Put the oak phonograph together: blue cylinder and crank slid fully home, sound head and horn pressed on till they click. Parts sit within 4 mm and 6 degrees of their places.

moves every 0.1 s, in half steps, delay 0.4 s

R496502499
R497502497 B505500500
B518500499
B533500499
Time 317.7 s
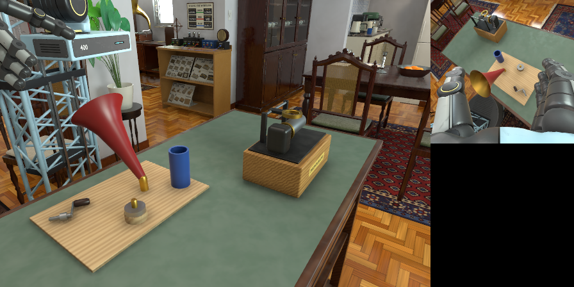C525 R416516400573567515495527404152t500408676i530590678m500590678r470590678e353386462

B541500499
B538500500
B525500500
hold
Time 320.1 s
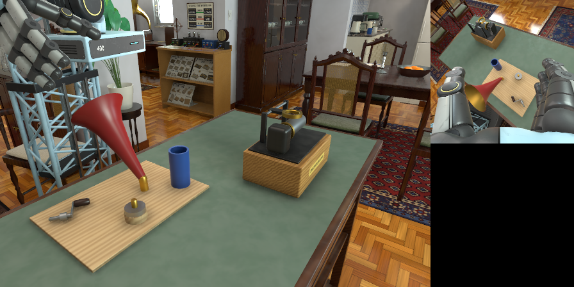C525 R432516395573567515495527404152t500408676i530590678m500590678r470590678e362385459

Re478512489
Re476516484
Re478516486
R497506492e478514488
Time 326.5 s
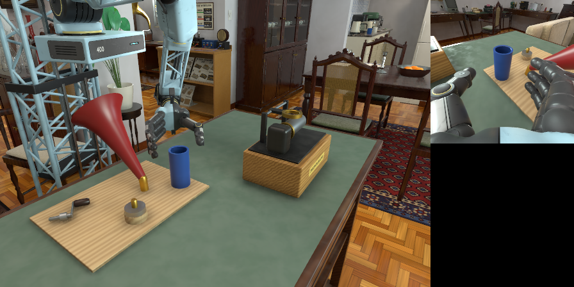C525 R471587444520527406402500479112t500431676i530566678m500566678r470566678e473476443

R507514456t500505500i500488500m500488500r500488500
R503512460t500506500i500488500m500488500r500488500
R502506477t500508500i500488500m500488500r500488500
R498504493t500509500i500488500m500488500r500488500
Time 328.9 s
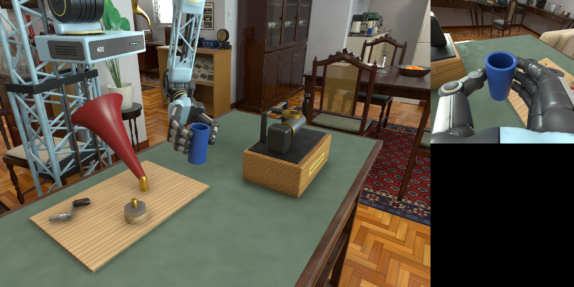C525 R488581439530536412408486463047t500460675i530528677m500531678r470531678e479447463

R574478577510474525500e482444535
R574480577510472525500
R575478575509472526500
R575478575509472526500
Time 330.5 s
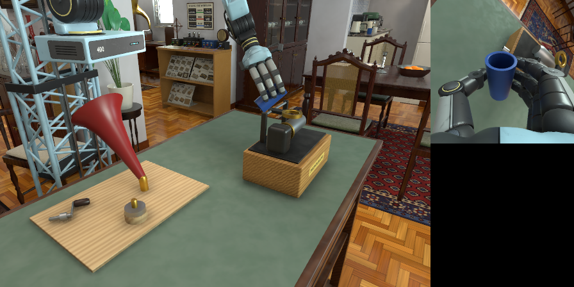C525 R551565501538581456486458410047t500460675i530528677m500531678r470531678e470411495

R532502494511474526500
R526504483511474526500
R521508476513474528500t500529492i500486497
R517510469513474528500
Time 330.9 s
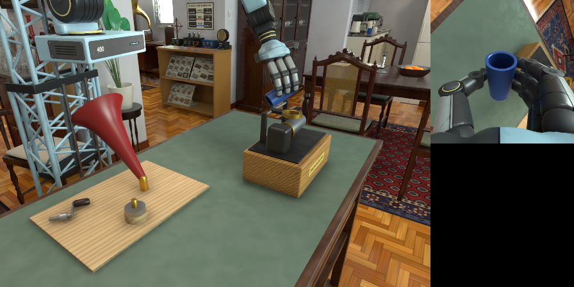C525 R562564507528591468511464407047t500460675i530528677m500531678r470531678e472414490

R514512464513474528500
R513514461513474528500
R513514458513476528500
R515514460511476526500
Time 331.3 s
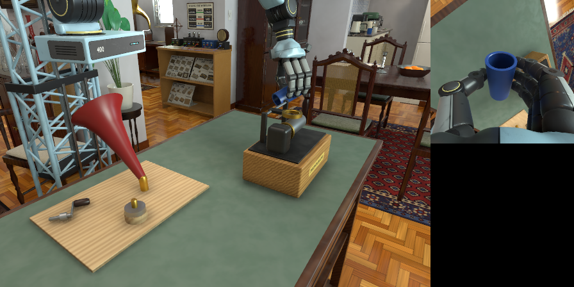C525 R568565504515597480534476409047t500460675i530528677m500531678r470531678e474424478

R513514461511476526500t500528492i500487496m500483495r500483495
R512514462511476526500
R515514462511476526500
R515514462511474526500
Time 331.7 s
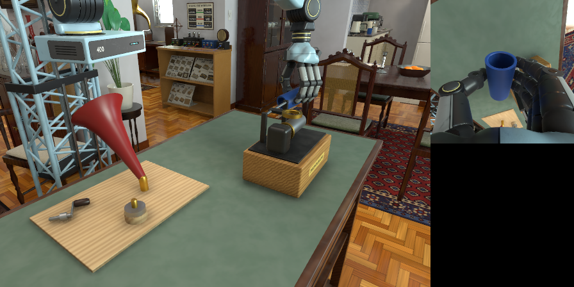C525 R571567497498599490553493415047t500460676i530528678m500530678r470530678e477438467

R514514464511474526500
R512514465511476526500
R511514467510478525500
R507512471507482522500
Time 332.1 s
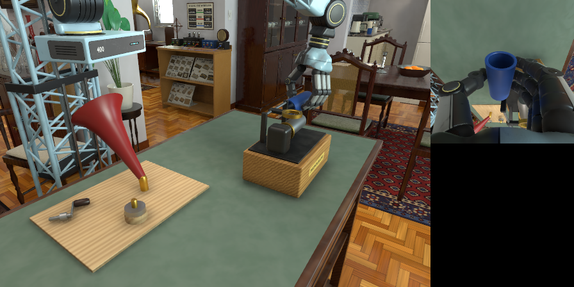C525 R574570489480598497566511426047t500460676i530528678m500530678r470530678e482454464

R503508479505484518500
R498504487503490511500
R495502493500494506500
hold
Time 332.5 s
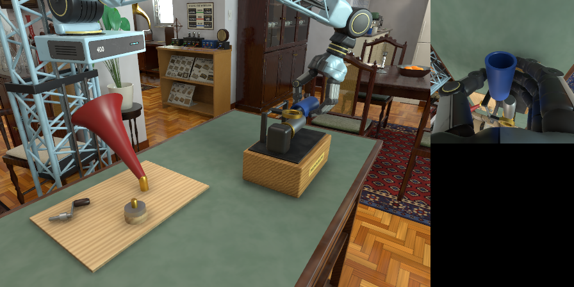C525 R577573482463593501574530440047t500460675i530528678m500530678r470530678e490471470

hold
hold
R494500500
hold
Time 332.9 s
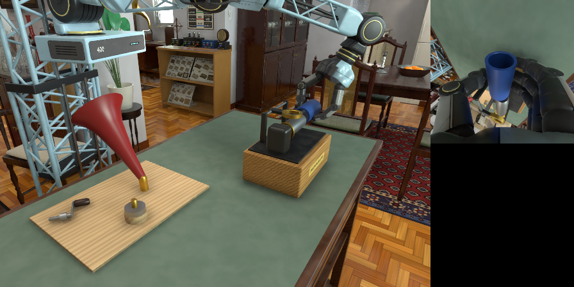C525 R578574478454589501575539447047t500460675i530528678m500530678r470530678e495481478

hold
hold
R492500491499498501500
R489502479
R486504471500498503500
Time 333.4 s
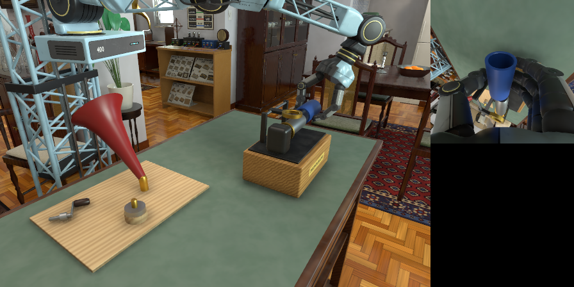C525 R578574478454589500575539447047t500460675i530528678m500530678r470530678e495481478

R484502470500498503500
R481502473499498501500
R479500476
R474498472
R474498469
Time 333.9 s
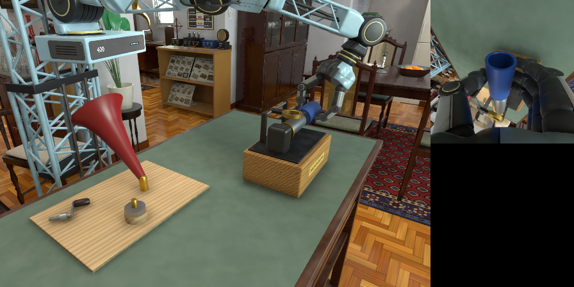C525 R577574475453588499575540448047t500460675i530528678m500530678r470530678e495482478

R471500463
R468500458
R466500451
R466500451
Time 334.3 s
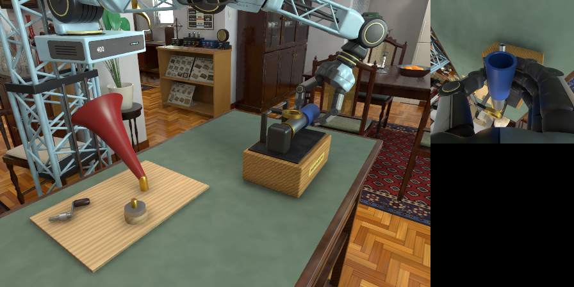C525 R574575469452588498576540448047t500460675i530528678m500530678r470530678e493481473

R468500455e497512492
R471502458
R475500465
R481502470
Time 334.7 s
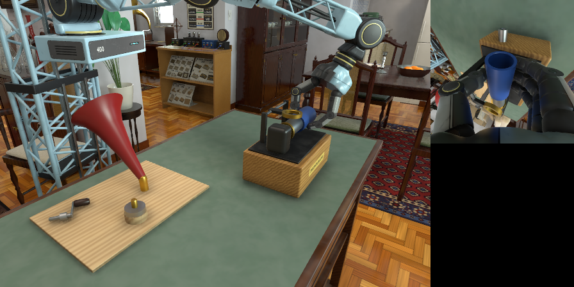C525 R569575461452588498575540448047t500460676i530528678m500530678r470530678e488477465

R486502477
R491502484
hold
hold
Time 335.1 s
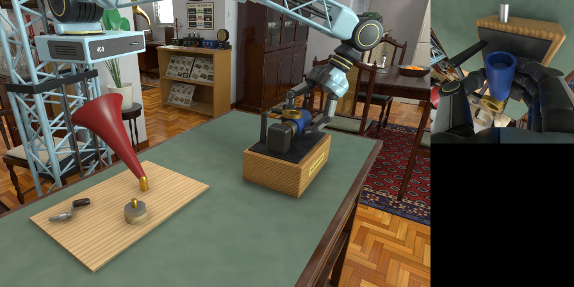C525 R563575453452588498575540448047t500459676i530528678m500530678r470530678e484473459

hold
R497502495
R494502492
R492502488
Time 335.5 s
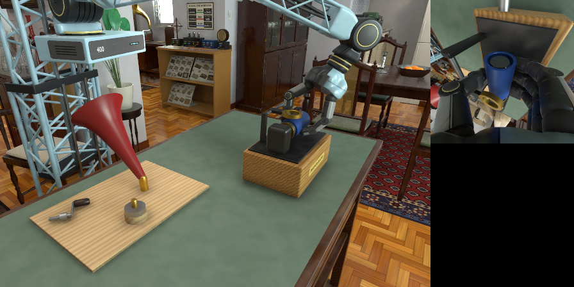C525 R561575451452588498576540448047t500459676i530527677m500530678r470529678e482472457

R492500488
R492500488
R494502489
R494502489
R495502490
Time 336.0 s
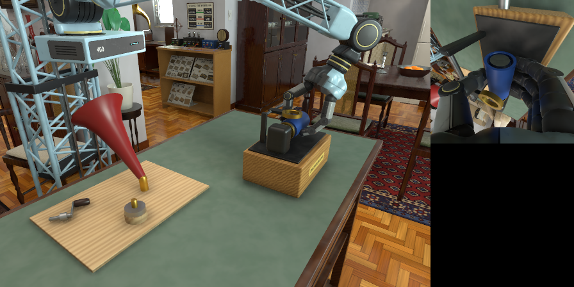C525 R560575450452588498576540448047t500459676i530527677m500529678r470529678e482472456

R494500489
R494500489
R494500500
R499500499
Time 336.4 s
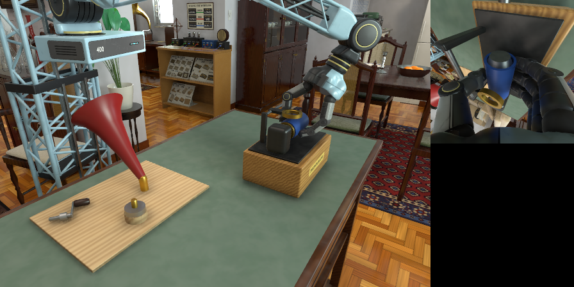C525 R559575448452588498576540448047t500459676i530527677m500530678r470529678e481472455

hold
hold
hold
hold
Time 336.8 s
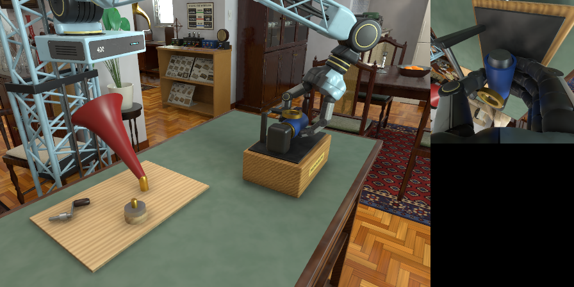C525 R559575448452588498576540448047t500459676i530528677m500530678r470530678e481471454

R497502497t500527493i500490498r500485496
R494502497t500512497i500495499m500493498r500493498
Rt500499500i500500501m500500501r500500501
Ri500501500m500501500r500501500
hold
Rt500499500i500501499m500501499r500501499
Rt500499500i500502500m500502500r500502500
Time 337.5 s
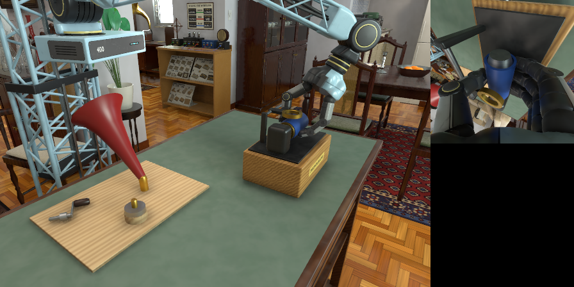C525 R559575448452588498576540448048t500459676i530528678m500530678r470530678e481471454

R497498500t500495500i500507500m500507500r500507500
R506484500t500494500i500510500m500510500r500510500
R514468502t500495500i500510500
R521452503t500499500i500507500r500505500
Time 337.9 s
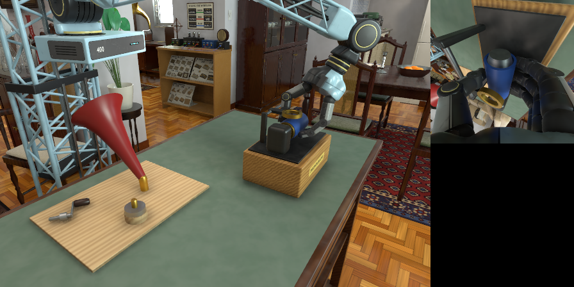C525 R559575448452588498576540448052t500456676i530529678m500531678r470531678e481471454

R523442504t500501500
R524432503t500503500
R523428502t500503500
R519440503t500504500
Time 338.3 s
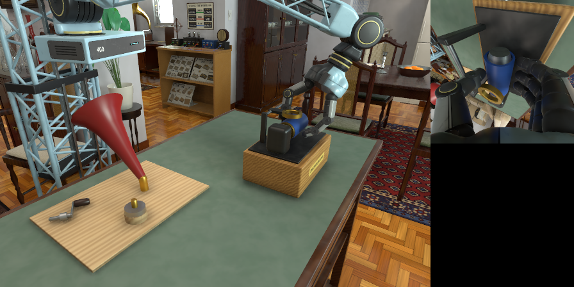C525 R561572447452588498575540448065t500452676i530538678m500540678r470540678e481471455

R509458502
R501480501
hold
hold
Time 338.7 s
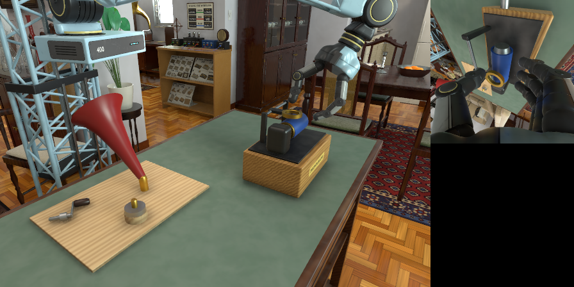C525 R566559448452588498576540448065t500453676i530541678m500542678r470541678e484468460

hold
Ri500501501r500501500
Rt500493502i500513503m500507502r500513502
Rt500477505i500535502m500523504r500535502
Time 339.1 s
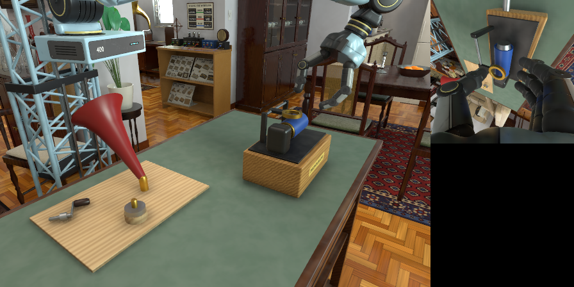C525 R568553448452588498576540448063t500455676i530541678m500542678r470541678e485468463

Rt500461503i500559493m500536503r500559493
Rt500459498i500561485m500536499r500561485
Rt500472496i500543483m500529496r500543484
Ri500521487r500523487
Rt500491497i500509493r500514489
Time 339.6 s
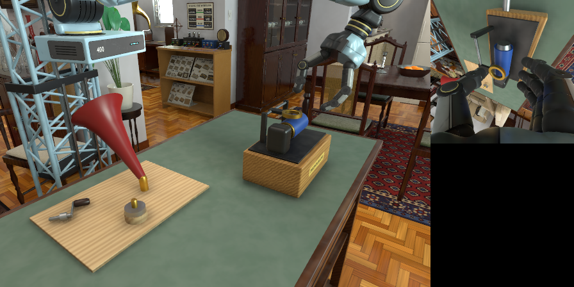C525 R568553448452588498576540448076t500450678i530554681m500549680r470554680e485468463

Rt500495498i500509493r500510491
R491500498t500499499i500512490m500499500
R479502484499492499500t500505500m500495500
R463504467496486496500t500508500m500492500
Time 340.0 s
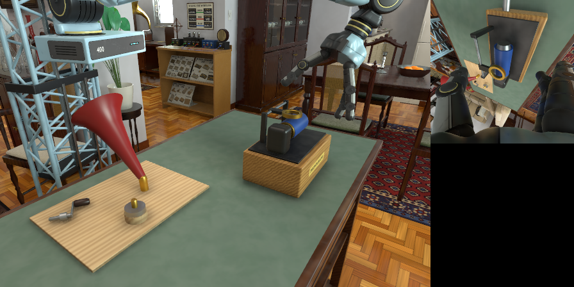C525 R568553448452588498576540448152t500412677i530612667m500588679r470614665e485468463

R445506448494478495500t500510500m500490500r500501500
R434508436493474493500t500510499m500490499
R427508429491472492500t500509499m500490499e452458452
R422508425491470492500t500507499m500490499e446454455
